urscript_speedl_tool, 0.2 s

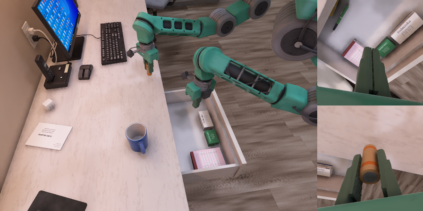R -79 660 771, -1 100 0, -60 0 80, 24. L 123 676 542, -10 99 -5, 84 11 54, 0. Base. Camera 899, -4 77 64, 100 5 0

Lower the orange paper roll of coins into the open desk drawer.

speedl(in_tool([-0.067, -0.232, -0.011, 0.00, 0.00, 0.00]), a=5) # right
rq_move(254) # right
speedl(in_tool([0.007, 0.212, 0.028, 0.04, 0.04, 0.64]), a=5) # left
rq_move(255) # left
set_base([0.000, 0.000, 0.00])
